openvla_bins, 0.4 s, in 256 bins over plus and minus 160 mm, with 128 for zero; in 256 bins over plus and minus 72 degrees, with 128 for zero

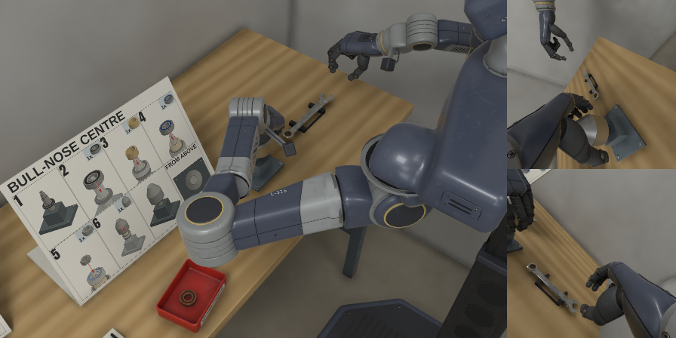R 225 -245 1461, -20 50 84, -86 -51 9, 32, tips 15 23 125, 23 70 126, 6 71 125, -10 41 66, -22 39 60. L 19 -59 1361, -25 50 83, -61 58 -53, 83, tips 15 3 124, 21 -95 126, 4 -97 126, -13 -92 122, -27 -92 108. Base. Camera 1077, 0 -67 -75

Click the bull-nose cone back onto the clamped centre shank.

128 128 128 128 128 128 85 128 128 128 128 128 128 128 128 128 128 128 128 128 128 128 128 117 115 128 128 128 232 128 127 128 128 128 128 128 131 127 128 128 128 128 125 127 128 128 128
